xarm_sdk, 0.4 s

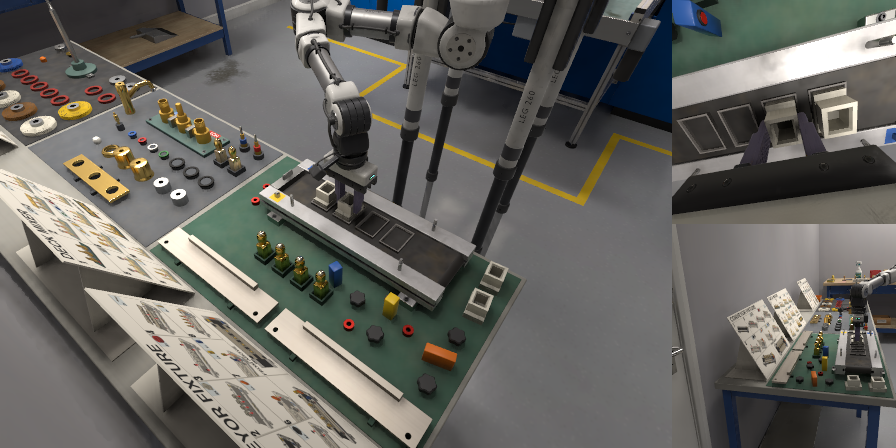R 584 -56 88, 0 0 -100, -2 -100 0, 37. Base. Camera 1120 323 715, -54 -42 -73, -61 79 0
arm.set_servo_cartesian([584.3, -56.5, 88.3, -179.8, 0.1, -1.1])
arm.set_gripper_position(286)
base.move(0.0, 0.0, 0.0)

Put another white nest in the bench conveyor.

arm.set_servo_cartesian([584.4, -56.3, 85.3, -179.8, 0.1, -1.1])
arm.set_gripper_position(387)
base.move(-0.1, -0.1, 0.0)
